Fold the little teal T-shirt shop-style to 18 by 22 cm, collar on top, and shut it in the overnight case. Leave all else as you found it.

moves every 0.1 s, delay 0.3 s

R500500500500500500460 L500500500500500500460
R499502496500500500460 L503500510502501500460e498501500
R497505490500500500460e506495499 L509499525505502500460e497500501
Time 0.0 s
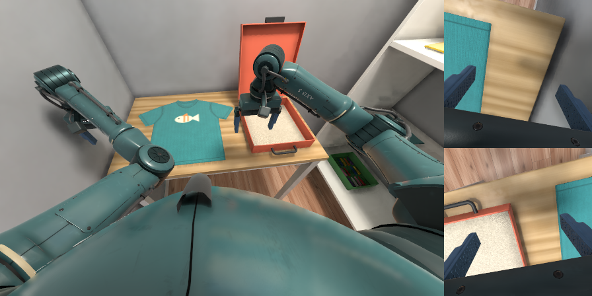C554 R524595340500600500401500487110e587565307 L400602333499600499401499486110e456576292

R496507486500500500460e509491499 L513499534506502501460
R496507485500500500460e509490499 L516499537507502501460
R496507484500500500462e508491499 L517500538508502501465
R496507484e507491500 L517500538508502500500
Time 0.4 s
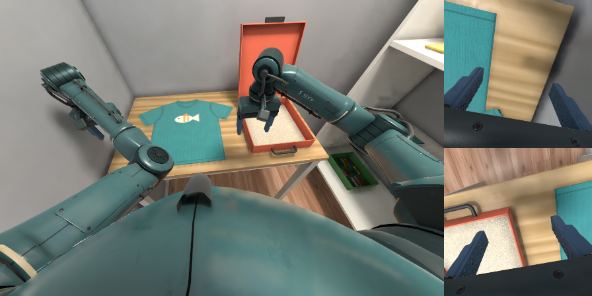C554 R523596337500600501401500487078e589564307 L403602341498600504401499487081e456576293

R496506485e507491500 L516499538508503500500
R496506485e506490500 L516498540508503501500e494495505
R496506485e503493500 L517499537507503501500e490501502
R494507485 L520501532507503500500e490505500
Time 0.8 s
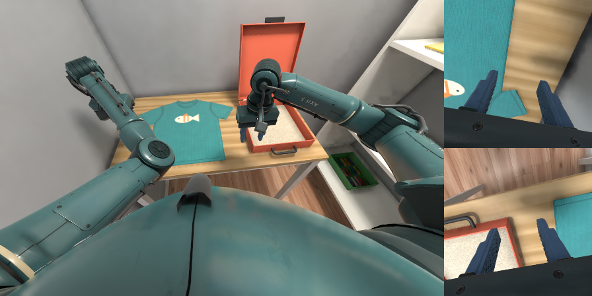C554 R521599330500600501401500487042e592560307 L410602357498599515400499491046e457572295

R491507485 L525502524507504500500e496508497
R488508485 L532502516506505500500e502512493
R486508485 L538504509505507499500e506515490
R484509485 L543504505505508499500e508517488
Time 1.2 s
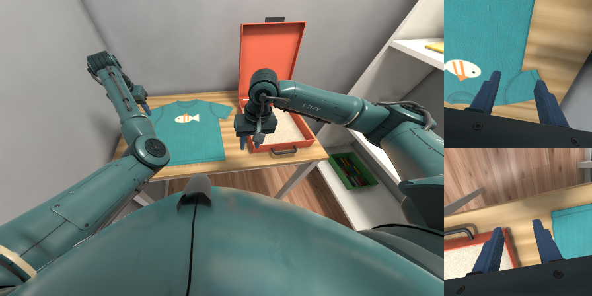C554 R518602323500600501401500487040e592559307 L420602372498597525400499496046e454573295

R483509485 L545505503505508499500e506518487
R482508485 L546505502504508499500e502517487
R482508485 L545506502504508499500e500515489
R481509485 L546506501504508499500e501513490
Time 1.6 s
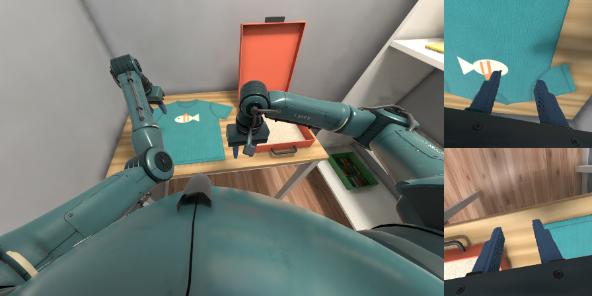C554 R512606318500600501401500487040e587562309 L436603374501595531400500506046e456579290

R481510484 L546507501504508499500e499512491
R482509484 L546506501504508499500e496510493
R484509485 L546507500504508499500e495508494
R484509486 L546505500504508498500e496506496
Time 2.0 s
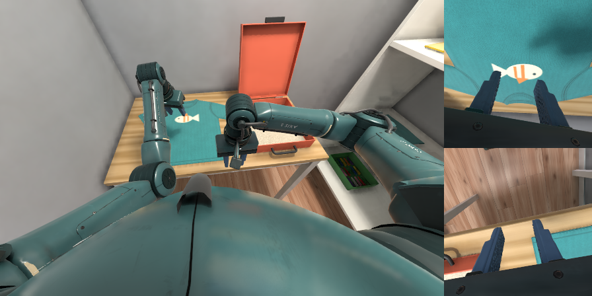C554 R505609311500600501401500487040e579566310 L455606375506593536401500517046e457585286

R484510485 L545506500504508498500e497503498
R482510485 L545505501504508499500e497500501
R482509485 L545505501504508499500e497498503
R482509485 L545505501504508499500e498496504
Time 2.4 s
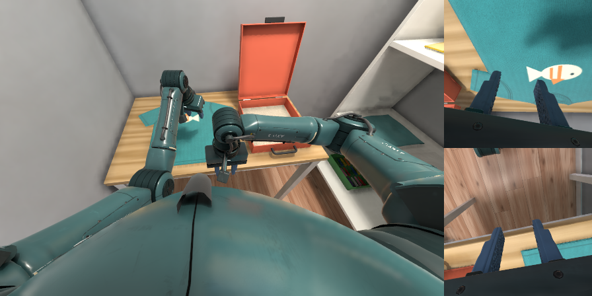C554 R497614304500600501401500487040e573570311 L476609375512591540404500529046e455588284

R487506489 L533505501503506499500e499496504
R494502495 L516502501
hold
hold
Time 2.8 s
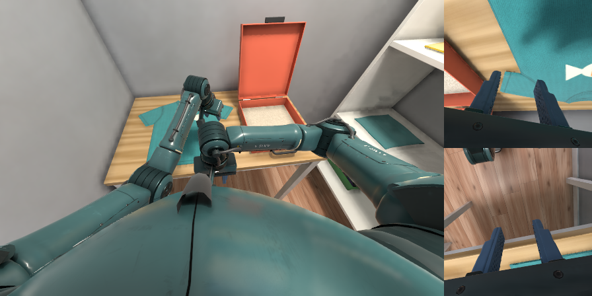C554 R491617299500600501401500487040e565573311 L491611375516589543407499538046e454586285

R500500500
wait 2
Le486497505
Le474494510
Le470490513
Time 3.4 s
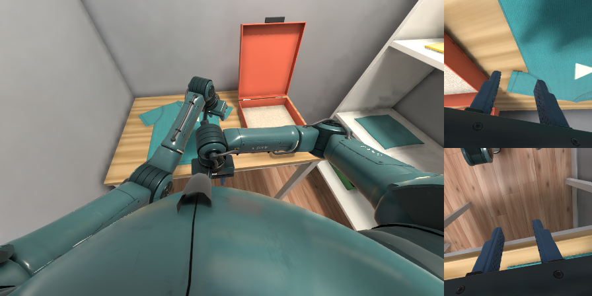C554 R491617299500600501401500487040e565573311 L492611375517589543408499538046e454586285

Le471487513
Le473484513
Le475482512
Le477480512
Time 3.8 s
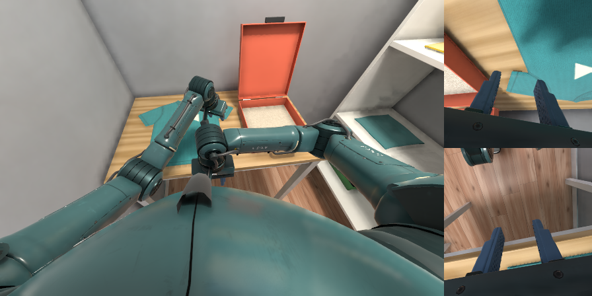C554 R491617299500600501401500487040e565573311 L492611375516589544407499538046e443582290

Le478477512
Le481475512
Le483473511
Le486472510
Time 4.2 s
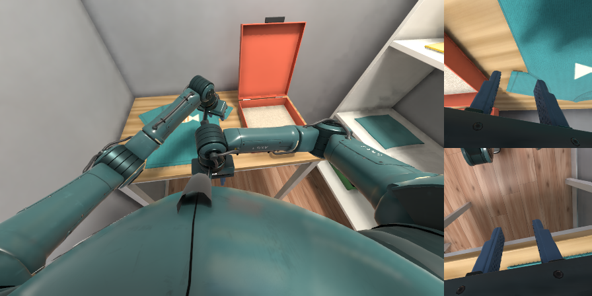C554 R491617299500600501401500487040e565573311 L492611375516589544407499538046e434574295

Le489471510
Le491470509
Le495470509
Le496470507
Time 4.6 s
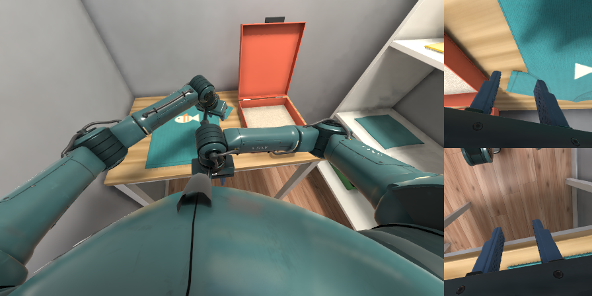C554 R491617299500600501401500487040e565573311 L492611375516588544407499538046e428563299

Le498468506
Le502467506
Le505469505
Le508470504
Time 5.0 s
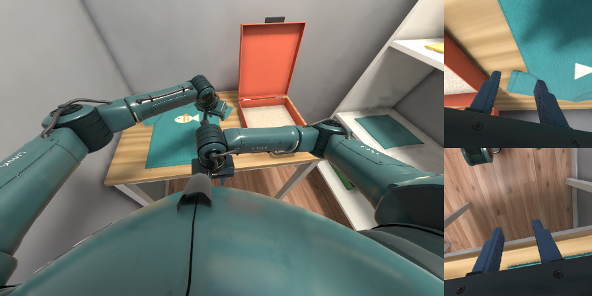C554 R491617299500600501401500487040e565573311 L492611375517588544407499538046e426550303

Re499499500 Le510470503
Le509480502
hold
hold
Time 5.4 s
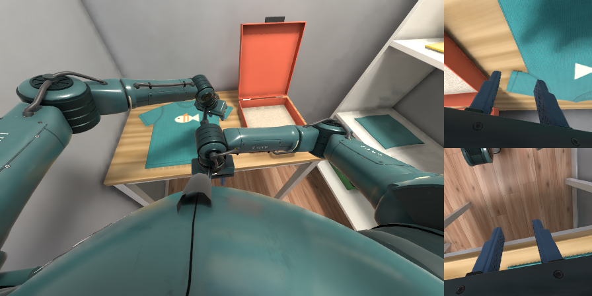C554 R491617299500600501401500487040e565573311 L492611375517588544407499538046e429537304

hold
B501500500
B509498500
B523494500
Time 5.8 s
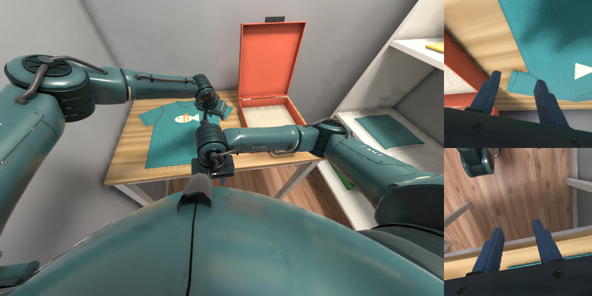C554 R491617299500600501401500487040e565573311 L492610375517589543407499538046e430535304

B538490500
B550487500
B556485500
B557485500
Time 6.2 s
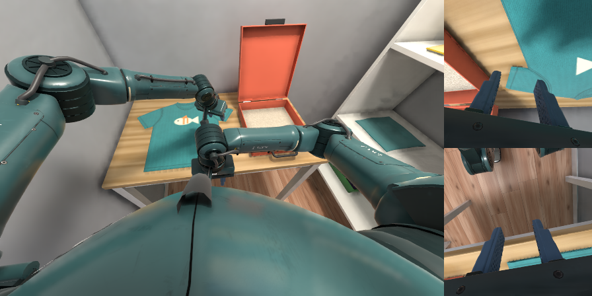C553 R491616299500600501401500487040e565573311 L492610375517588544407499538046e430535305

B552486500
B543489500
B530492500
B514497500
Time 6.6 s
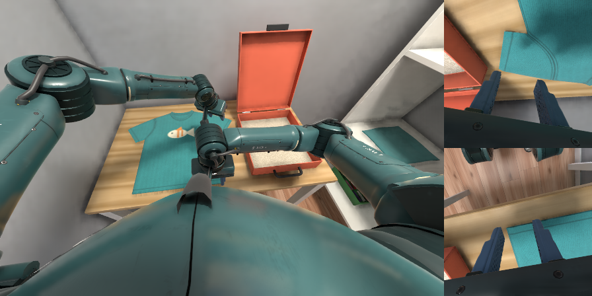C554 R491617299500600500401500487040e565573311 L492611375517589543407499538046e430535304

hold
hold
hold
hold
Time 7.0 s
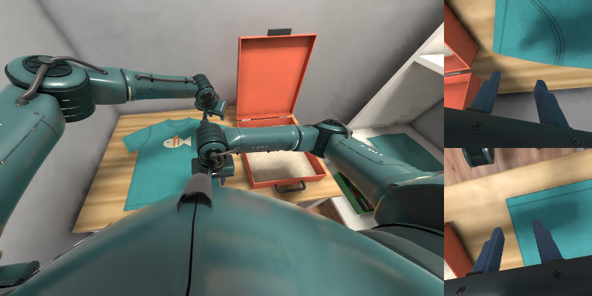C554 R491617299500600500401500487040e565573311 L492611375517589543408499538046e430535304

hold
hold
R498506498 L504509504498496501500
R495513497 L508519509496493501500
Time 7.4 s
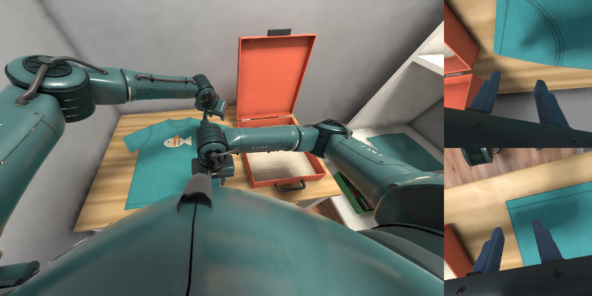C554 R491617299500600501401500487040e565573311 L492611375517589543408499538046e430535304

R494517497 L511525510495492501500
R494517497 L509524509496491501500
R495517498 L509523507497492501500
R496518498 L508523507497493501500
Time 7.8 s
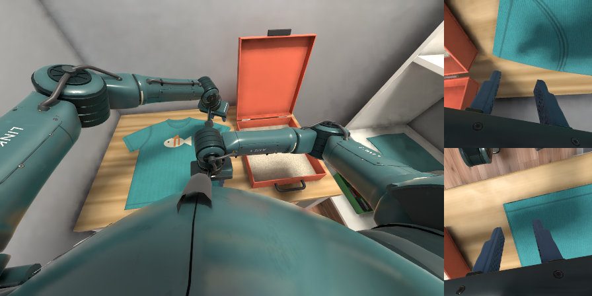C554 R489621298500600501401500487040e563575310 L495617378512591540405499531046e438541305

R497520498 L506525505497495501500
R498520498 L505524503498497501500
R499514499 L503515502
L501505501
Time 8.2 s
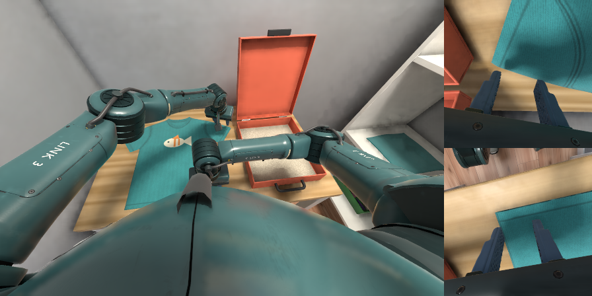C554 R487629297500600501401500487040e562578309 L498627381507593536402499521046e451551303

hold
hold
R500501500 L499502500
R500503500 L498504499
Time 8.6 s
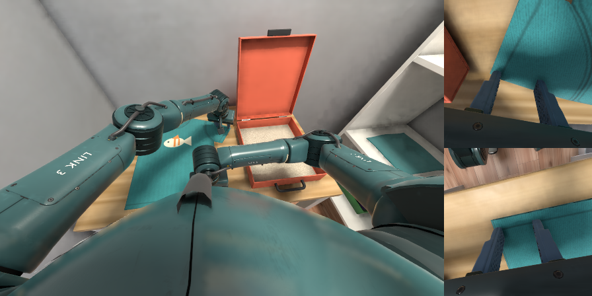C554 R487632297500600501401500487040e562579308 L499631381507593536402499520046e456555301

R500504500 L498504499
R500503500 L499503499
hold
L500502499
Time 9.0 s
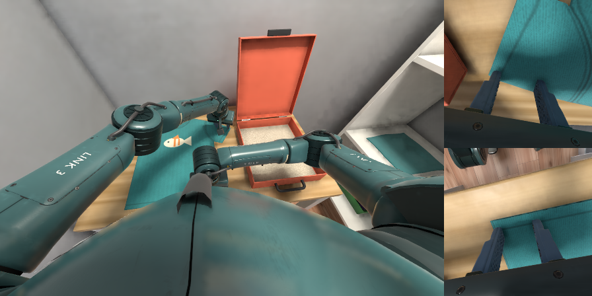C554 R487633297500600501401500487040e562579308 L498632381506593536402499520046e455555301

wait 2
R498501500500500500490 L497502500500500500490
R496502499 L495502500
R496502499
L498502500500500500497
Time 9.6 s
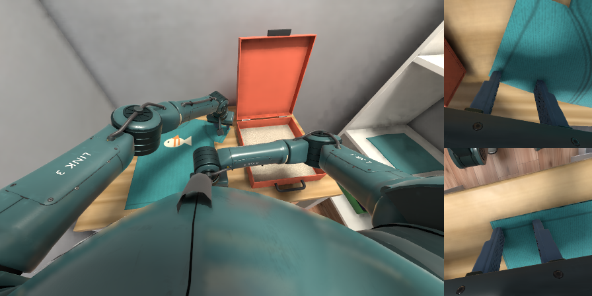C554 R487633297500600501401500487040e562579308 L498632381507593536402499520046e454555302

hold
hold
hold
hold
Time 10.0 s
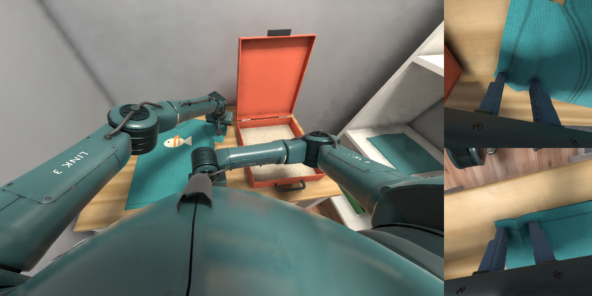C554 R486633297500600501401500487030e561579308 L497632381507593537402499520034e453555302

R498502500500500500490 L497502501499500500490
R496502500 L495502502
hold
R499502500
hold
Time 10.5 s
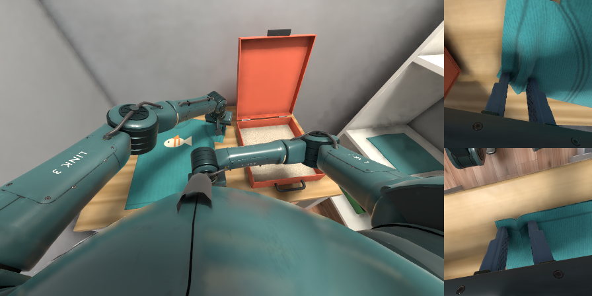C554 R485633297499600501401500487020e560579308 L496632381507593536402499520024e453555302

hold
hold
R500502500499500500504
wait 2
R500502500500500500497
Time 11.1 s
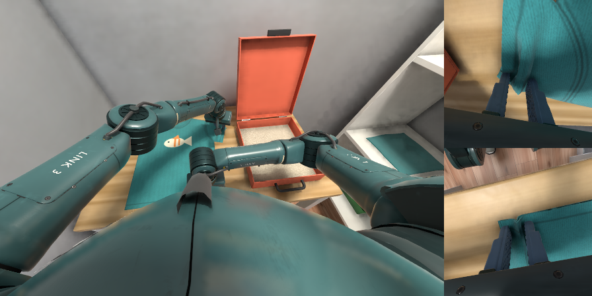C553 R485633297500600501401500487022e560579308 L496632382507593536402499520024e453555302

hold
hold
hold
R498502500500500500490 L496502501500499501490
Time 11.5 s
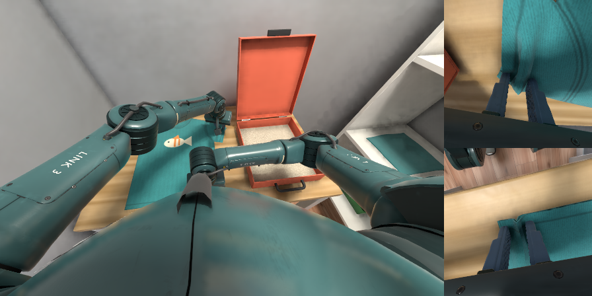C554 R485633297499600500401499487021e560579308 L496632382507593536402499520024e453555302

R496501500 L493503502
L494503502500500500500
L497503501500500500497
hold
hold
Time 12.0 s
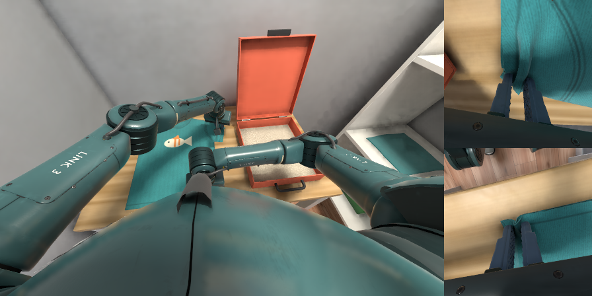C553 R484633297499600500401499487011e559580308 L494632382506593537402499520014e452555302

hold
R499502500500500500504
hold
R500501500500500500497 L499503500500500500505
hold
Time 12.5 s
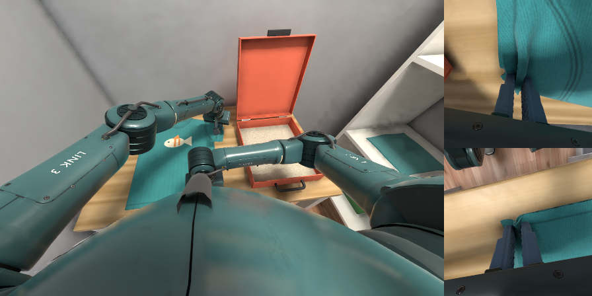C553 R484633297499600500401499487011e559580308 L494632382506593537402499519011e452555302

hold
L500503499499500500497
R500502500500500499494 L500503500499500500492
R499502500500500499494 L498503500500500500493
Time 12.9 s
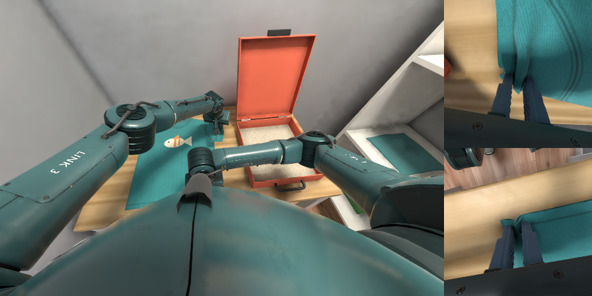C553 R484633297499600501401499487012e559580308 L494632382506593537402499519016e452555302

R498501500 L497503500
hold
hold
hold
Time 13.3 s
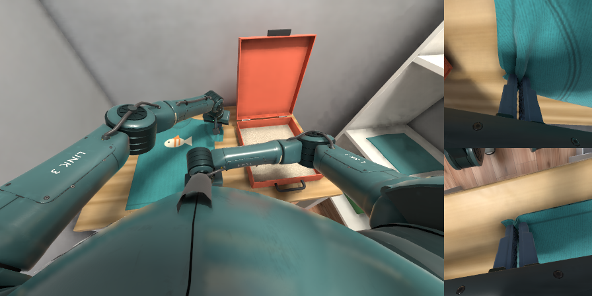C553 R483633297500600501401500487005e558580308 L494632382507593537402499519005e451555302

hold
R499497501 L499493499502500500500e491489505
R499493501 L500484499504500500500e483479506
R500489500 L501476499506500499500
R502488500 L501474498506499498500
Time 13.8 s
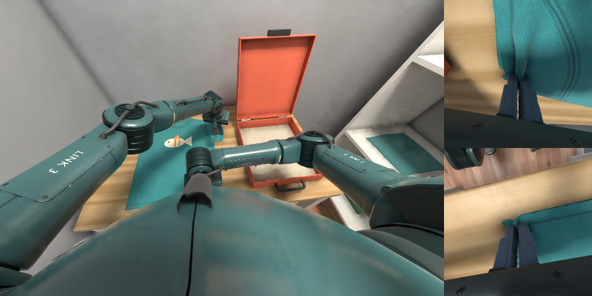C554 R483633296500600501401500487005e558579308 L493631382507592538402499520004e449554303

R503486501500500501500 L500471499506498498500
R504486501 L500469499507497498500
R506485500499500502500 L500467499507497496500
R508484499499500503500e513497500 L498467499507496495500e484472500
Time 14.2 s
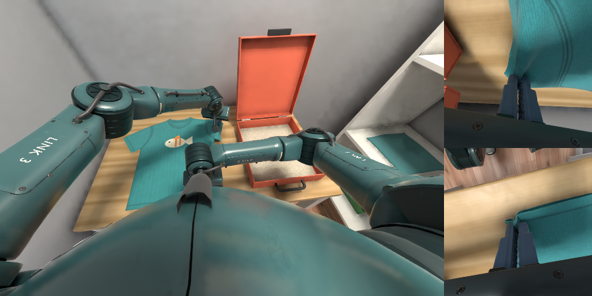C554 R484627297499600501401499487005e558577309 L494619381508588547402499517004e441543305

R509482499499500504500e515497499 L497467500507494495500
R510481500500500504500e516496500 L497466499506494495500
R511480501500500504500 L496467499505493495500
R511479501499500505500 L497469499504493494500
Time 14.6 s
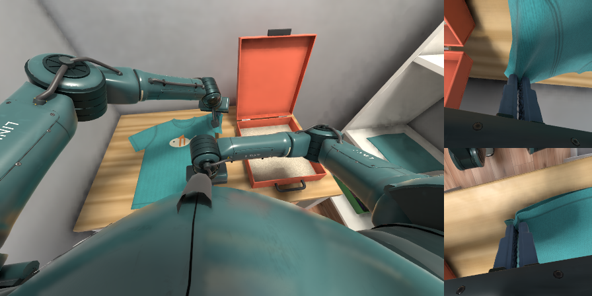C554 R487621296495600500401495487005e563576309 L493607381510583555401504512004e435532305

R511478501499500505500 L498470499503494495500
R511478500499500505500 L499471500502495495500
R511476500499500505500 L501470501502495496500e496483496
R510474501499500505500 L503471501502496496500e498484496
